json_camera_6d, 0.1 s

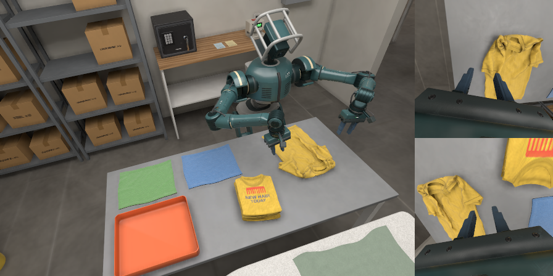R 341 60 1141, 24 68 69, -92 39 -6, 36. L 691 -32 1191, -6 76 64, -99 4 -14, 45. Base. Camera 1818, -9 -73 -68
{"right": {"position": [0.341, 0.060, 1.141], "rotation": [0.311, 0.624, -0.717, -0.919, 0.389, -0.060], "gripper": 0.036}, "left": {"position": [0.691, -0.032, 1.191], "rotation": [0.129, 0.645, -0.753, -0.990, 0.037, -0.138], "gripper": 0.045}, "base": [0.000, 0.000, 0.000]}

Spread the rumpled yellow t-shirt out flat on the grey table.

{"right": {"position": [0.351, 0.067, 1.151], "rotation": [0.335, 0.612, -0.716, -0.916, 0.389, -0.096], "gripper": 0.037}, "left": {"position": [0.674, -0.030, 1.208], "rotation": [0.154, 0.644, -0.749, -0.987, 0.070, -0.143], "gripper": 0.046}, "base": [0.000, 0.000, 0.000]}
